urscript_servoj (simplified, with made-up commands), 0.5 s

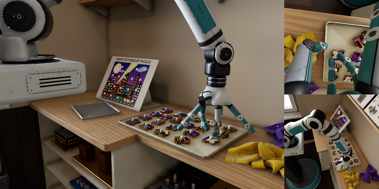R joints 24 46 99 -1 35 -71, 555 -223 78, -1 0 -100, 68 74 -1, 33, tips 0 -29 147, 113 -37 129, 13 18 147, -13 18 147, -113 -37 129. Torso joints 776. Base. Camera -81 -649 371, 60 77 -23, 79 -62 0
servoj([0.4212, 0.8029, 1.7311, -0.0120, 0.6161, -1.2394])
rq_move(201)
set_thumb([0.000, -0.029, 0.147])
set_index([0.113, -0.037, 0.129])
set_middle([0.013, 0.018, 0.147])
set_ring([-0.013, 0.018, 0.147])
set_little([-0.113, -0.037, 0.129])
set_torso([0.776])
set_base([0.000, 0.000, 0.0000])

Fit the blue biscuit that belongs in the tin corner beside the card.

servoj([0.3471, 0.9176, 1.5756, 0.0030, 0.6446, -1.0872])
rq_move(216)
set_thumb([0.000, -0.023, 0.146])
set_index([0.113, -0.037, 0.128])
set_middle([0.011, 0.014, 0.146])
set_ring([-0.011, 0.014, 0.146])
set_little([-0.113, -0.037, 0.128])
set_base([0.000, 0.000, -0.0001])
